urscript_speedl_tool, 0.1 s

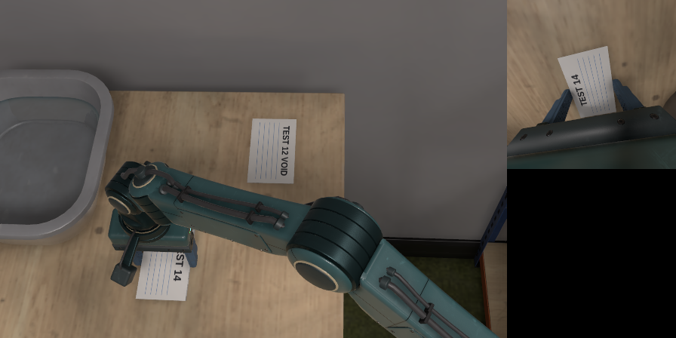R -212 962 422, 0 100 0, -100 0 7, 75. Camera 977, -7 86 51, 100 8 0

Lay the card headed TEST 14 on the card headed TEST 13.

speedl(in_tool([0.000, 0.000, 0.000, 0.00, 0.00, 0.00]), a=5)
rq_move(41)
